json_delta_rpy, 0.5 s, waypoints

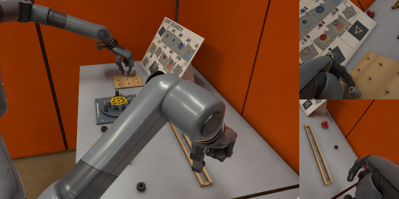R 479 -441 162, 0 0 -100, 96 28 0, 15, tips 17 24 108, 26 68 109, 6 44 75, -13 40 67. L 655 335 40, 4 -2 -100, -82 58 -5, 4, tips 17 -31 123, 25 -60 125, 6 -44 75, -13 -40 66. Base. Camera 170 -708 559, 44 73 -52, 86 -51 0

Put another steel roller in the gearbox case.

{"right": {"position": {"x": -0.1, "y": 0.0, "z": 0.0}, "index": {"index_x": -0.4, "index_y": -0.6, "index_z": 0.0}, "middle": {"middle_x": 0.0, "middle_y": 0.2, "middle_z": -0.5}, "ring": {"ring_x": -0.2, "ring_y": 0.0, "ring_z": 0.1}}, "left": {"position": {"x": -1.9, "y": -1.7, "z": 12.7}, "grip": 0.00, "thumb": {"thumb_x": 0.3, "thumb_y": -7.3, "thumb_z": -2.2}, "index": {"index_x": -1.0, "index_y": 9.5, "index_z": -3.2}, "middle": {"middle_x": 0.0, "middle_y": 0.0, "middle_z": -3.0}, "ring": {"ring_x": 0.0, "ring_y": 0.0, "ring_z": -2.5}}, "base": {"forward": -0.1, "left": 0.0, "turn_left": 0.0}}
